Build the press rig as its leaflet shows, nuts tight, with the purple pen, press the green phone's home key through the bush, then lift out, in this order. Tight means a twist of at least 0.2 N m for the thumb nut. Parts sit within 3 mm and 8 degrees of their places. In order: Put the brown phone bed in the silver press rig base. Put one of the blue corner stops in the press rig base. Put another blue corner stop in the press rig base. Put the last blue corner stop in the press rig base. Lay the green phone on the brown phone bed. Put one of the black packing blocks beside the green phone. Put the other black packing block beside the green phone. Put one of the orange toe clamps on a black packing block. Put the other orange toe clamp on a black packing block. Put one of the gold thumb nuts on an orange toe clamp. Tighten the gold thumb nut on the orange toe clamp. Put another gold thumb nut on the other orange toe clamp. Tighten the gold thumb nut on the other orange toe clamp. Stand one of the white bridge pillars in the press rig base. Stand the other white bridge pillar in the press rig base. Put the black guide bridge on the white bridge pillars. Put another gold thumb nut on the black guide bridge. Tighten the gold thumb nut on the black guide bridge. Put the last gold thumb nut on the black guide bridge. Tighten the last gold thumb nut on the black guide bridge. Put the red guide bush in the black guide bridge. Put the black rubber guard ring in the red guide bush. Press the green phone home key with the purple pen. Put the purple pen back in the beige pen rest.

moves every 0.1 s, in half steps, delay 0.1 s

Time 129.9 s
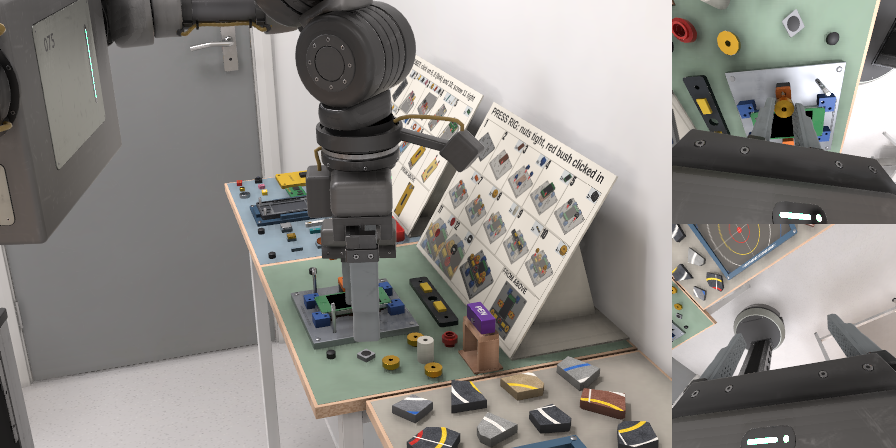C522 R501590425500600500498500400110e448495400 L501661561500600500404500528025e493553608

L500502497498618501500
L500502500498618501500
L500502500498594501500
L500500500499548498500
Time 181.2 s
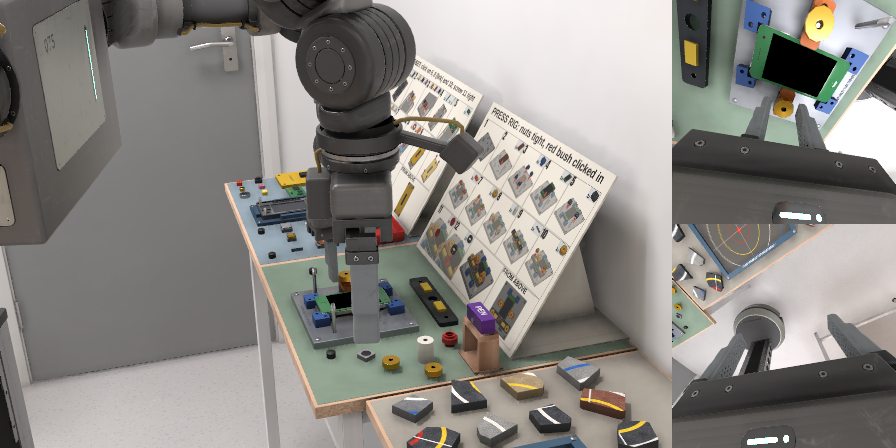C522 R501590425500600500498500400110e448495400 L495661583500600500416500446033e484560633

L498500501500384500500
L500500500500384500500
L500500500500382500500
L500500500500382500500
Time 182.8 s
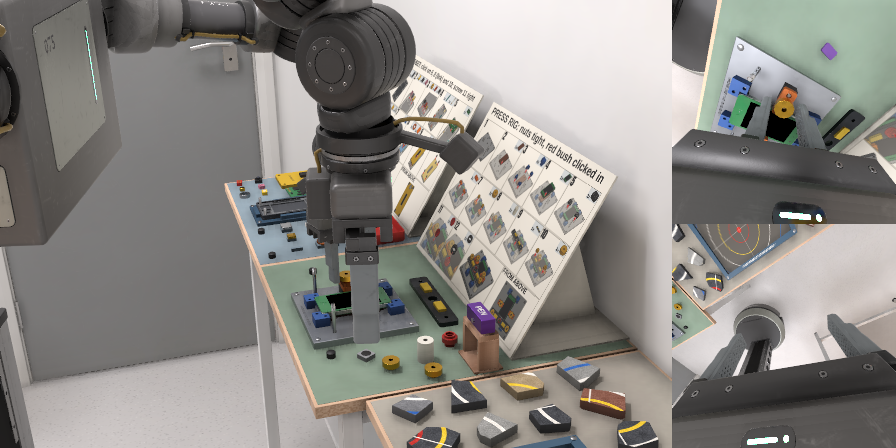C522 R501590425500600500498500400110e448495400 L495661583501600500582499558033e481568636

L500500500498382501500
L500500500498382501500e498504501
L498500501500408500500
L500500500500452500500
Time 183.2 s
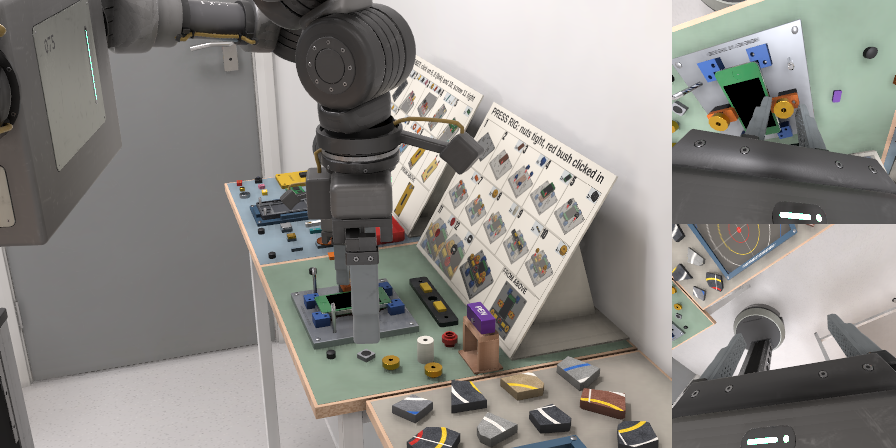C522 R501590425500600500498500400110e448495400 L495662583500600500514500599033e481568637

hold
hold
L500498500500500500467
hold
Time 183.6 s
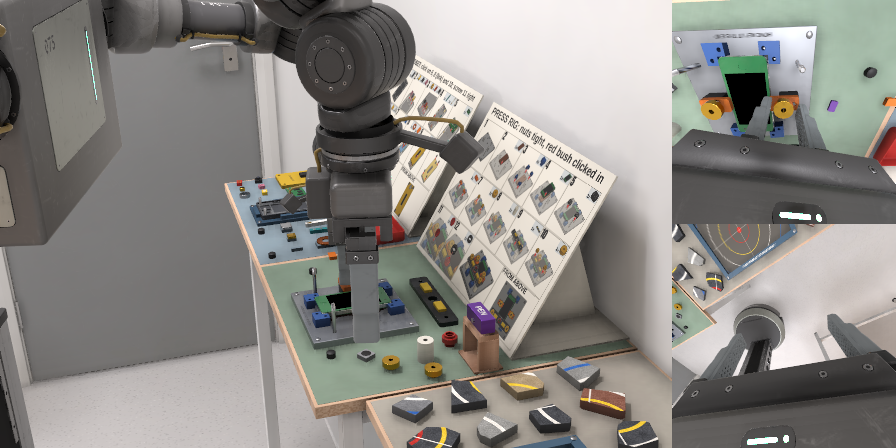C522 R501590425500600500498500400110e448495400 L495662583500600500501500600031e480568637

hold
hold
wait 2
L501500502500546500500
L501500502500592500500
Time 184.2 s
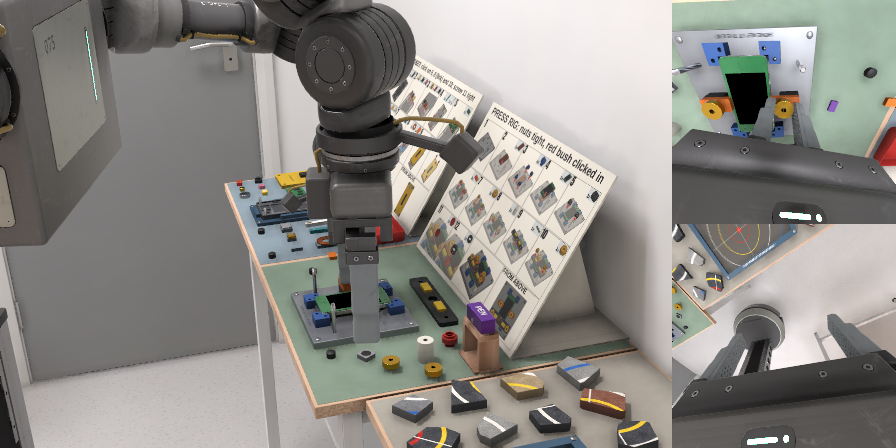C522 R501590425500600500498500400110e448495400 L495661583500600500501500600024e480568637

L501500502500616500500e505484496
L500500500500618500500
L500500500500620500500
L500500500500618500500
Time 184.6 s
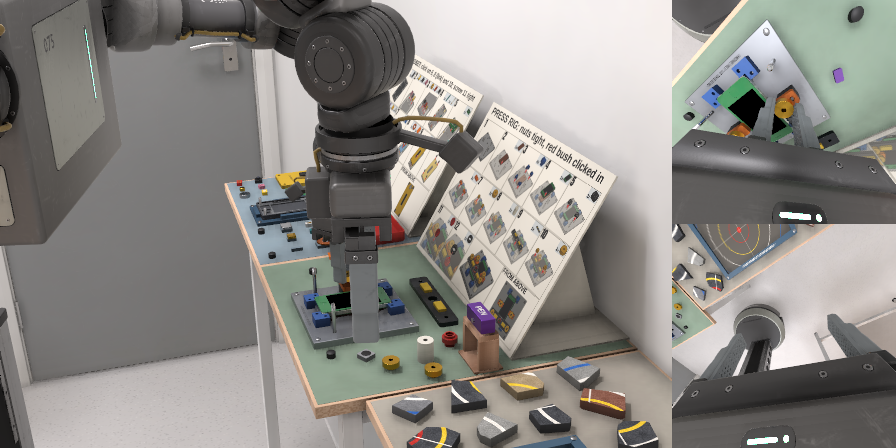C522 R501590425500600500498500400110e449495400 L495661583500600500566500575024e481566636

L500500500500618500500e507482493
L500500500500618500500
L500500500499620498500
L500500500499616498500
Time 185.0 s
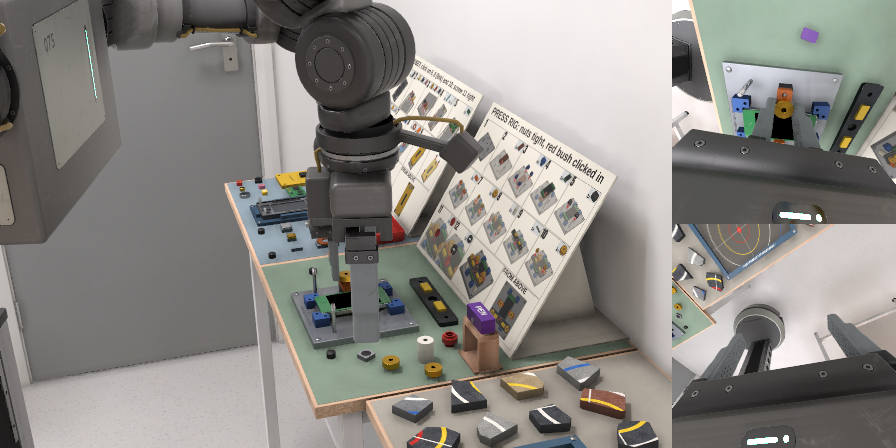C522 R501590425500600500498500400110e449495400 L495661583500600500600500501024e482563635

L499500498500616500500e507482493
L499500498500620500500
L500500500499618498500
L500500500499616498500e505480494
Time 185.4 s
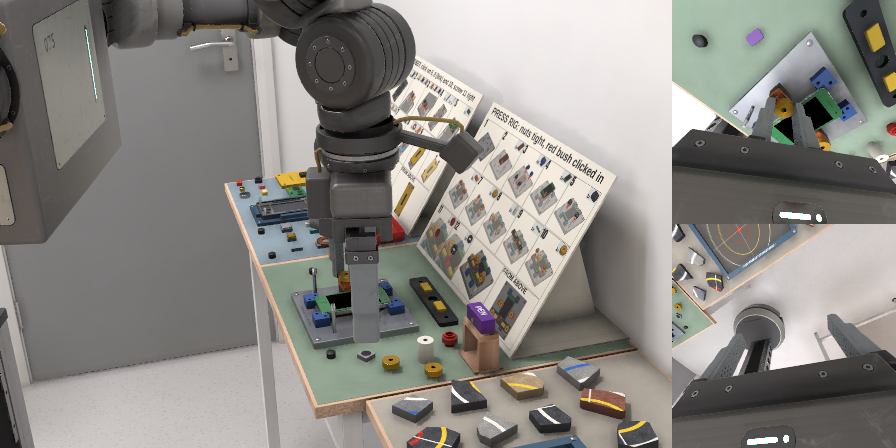C522 R501590425500600500498500400110e449495400 L496662583500600500561500421024e484559633

L498500501500616500500
L498500501500616500500
L498500501500618500500
L498500501500618500500
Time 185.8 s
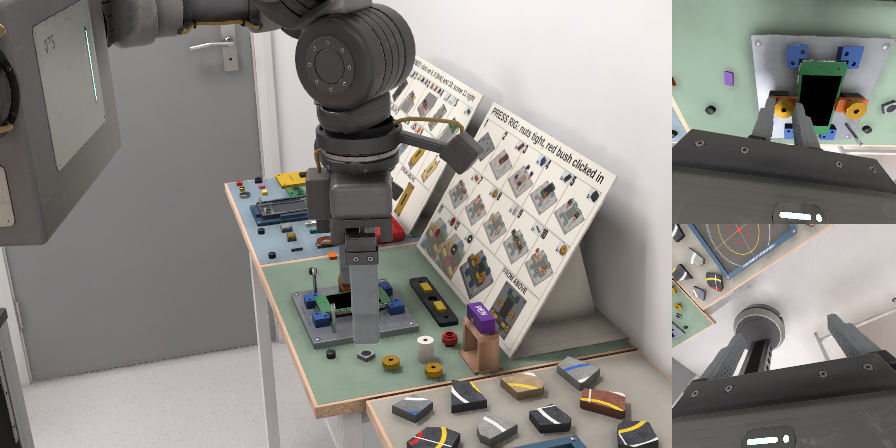C522 R501590425500600500498500400110e448495400 L496662583500600500494500400024e485556632

L498500501500618500500e500500500
L498500501500616500500
L498500501500618500500
L498500501500614500500e500500500
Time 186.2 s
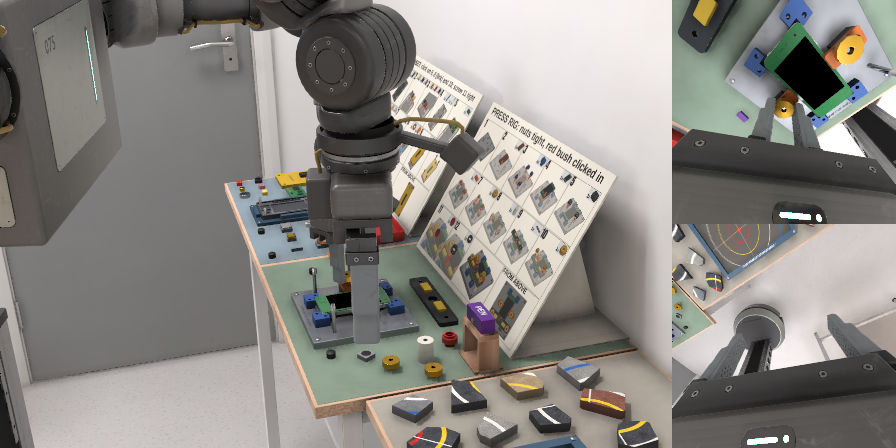C522 R501590425500600500498500400110e448495400 L496662583500600500422500437024e485556631

L498500501500592500500
L498500501500570500500
L498500501500556500500
L498500501500554500500
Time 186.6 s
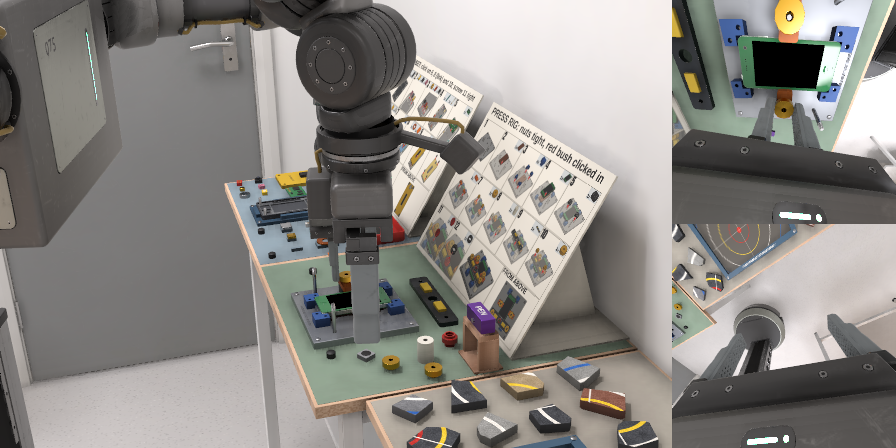C522 R501590425500600500498500400110e448495401 L495662583500600500400500498024e486555631

L498500501499554498500
L498500501499554498500e494510509
L498500501500552500500e494514512
L498500501500554500500
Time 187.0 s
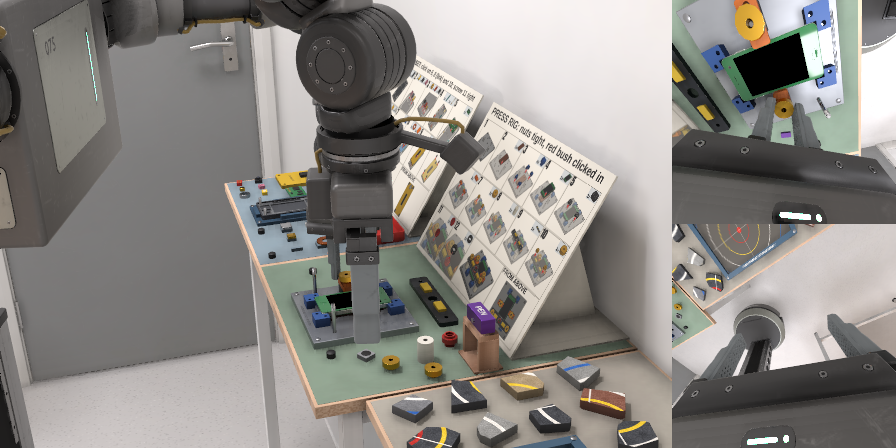C522 R501590425500600500498500400110e448495401 L495662583500600500406500535024e485555631

L498500501500554500500
L500500500500554500500
L500500500500500500500
hold
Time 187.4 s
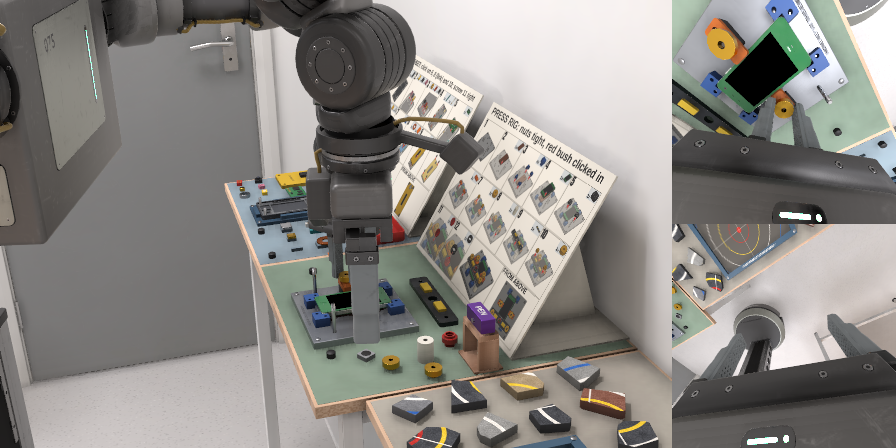C522 R501590425500600500498500400110e449495400 L495662583500600500425500566024e485555631

hold
hold
hold
hold
L501500502500506500500
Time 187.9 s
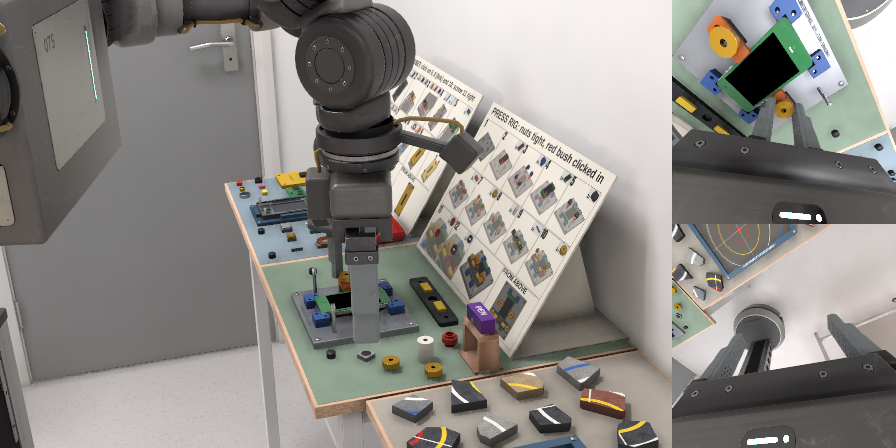C522 R501590425500600500498500400110e449495400 L495662583500600500420500559024e485556631

L501500502500514500500
hold
hold
L500500500500504500500
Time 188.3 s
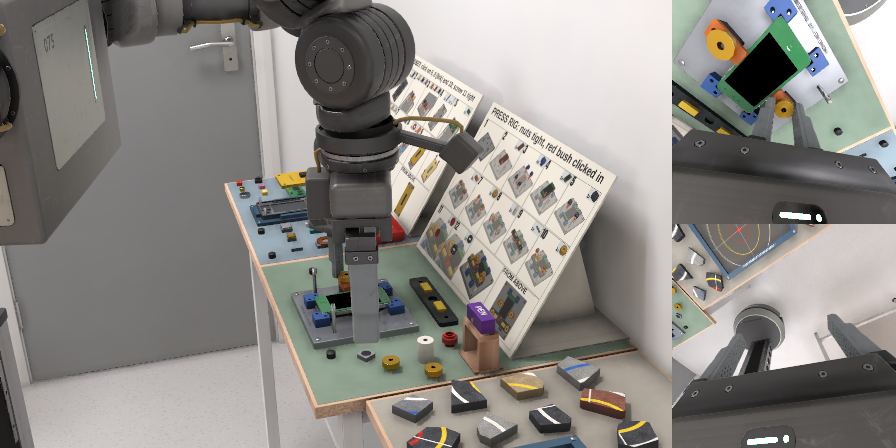C522 R501590425500600500498500400110e449495400 L495662583500600500423500564024e485556631

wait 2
L498500501500502500515
L498500501500502500509
hold
L500500500
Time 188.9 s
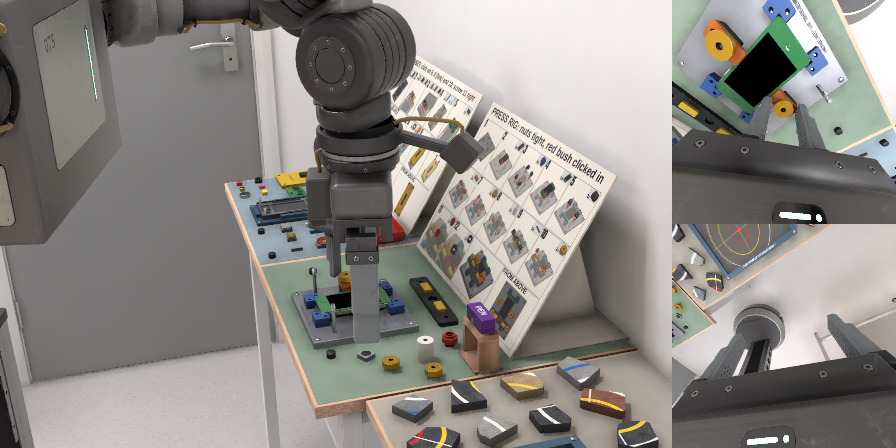C522 R501590425500600500498500400110e449495400 L495662583500600500423500564033e485556631

L501488504
L500466510500498500500
L503454535500488500500
L505462573500474500504
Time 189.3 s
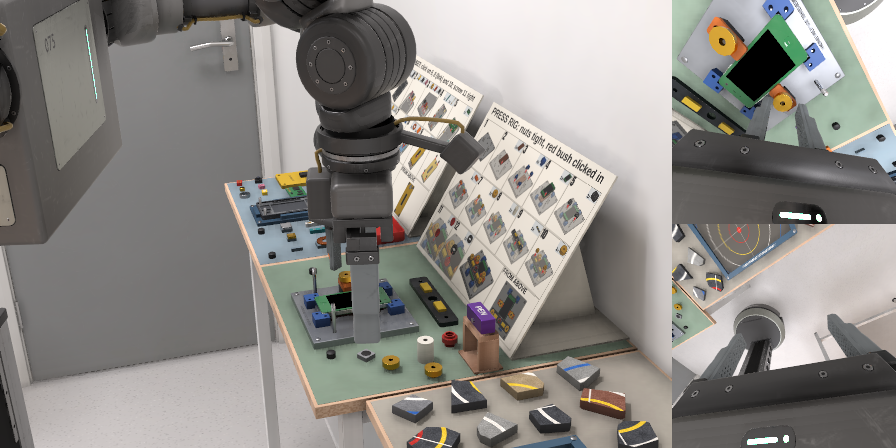C522 R501590425500600500498500400110e449495400 L495657585500600500423500564033e485554633

L507482603500464500500
L505498617500460500500e441492582
L505506617500460500497e440494575
L506508614500460500500e438502572
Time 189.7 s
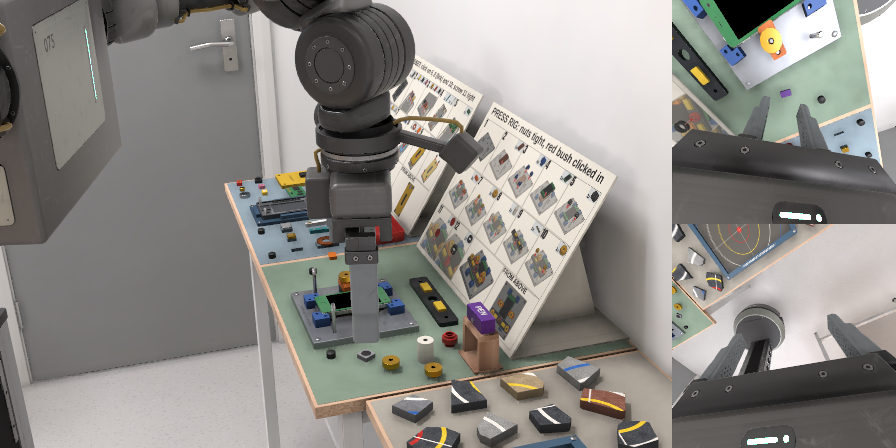C522 R501590425500600500498500400110e448495400 L497655608500600500408500539034e472549651

Re499500498 L507506609500460500500e435516567
L508502610502460499500e439518559
L506504614502458499500e439510552
L507504616500458500500
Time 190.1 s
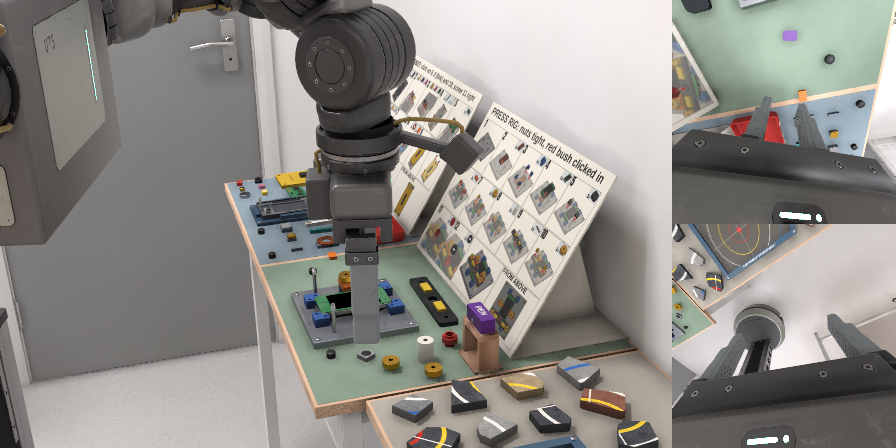C522 R501590425500600500498500400110e448495400 L498655628500600500401500515034e462552661

L507504616500460500500
L507502616500460500500
L504500615502460499500
L505500613502460499500
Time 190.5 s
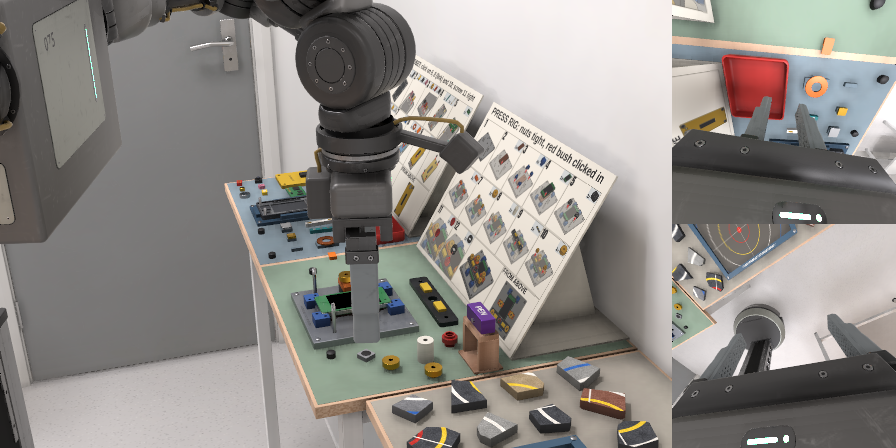C522 R501590425500600500498500400110e449495400 L499656654500600499401500483034e450553669

L505502613502460499500
L509502612500460500500
L508504615501460502500
L507504613501460502500
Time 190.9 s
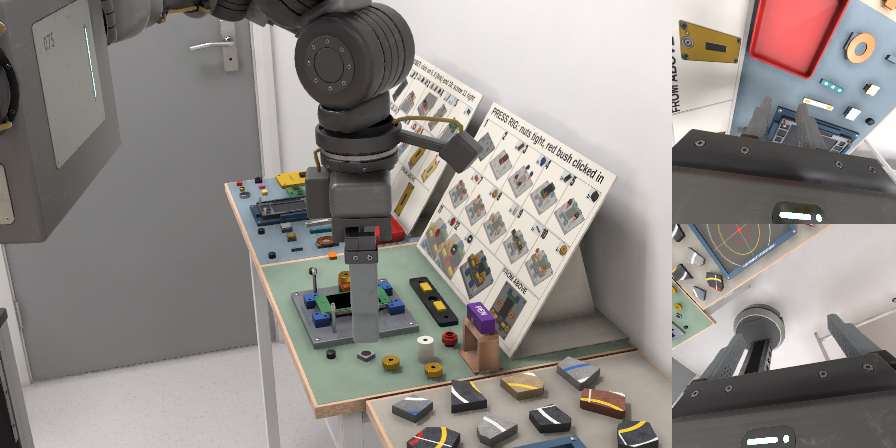C522 R501590425500600500498500400110e449495400 L500656674500600499409500459034e447554671

L508506610502460499500
L507508606502462499500
L507512591502468499500
L507518564502478499500
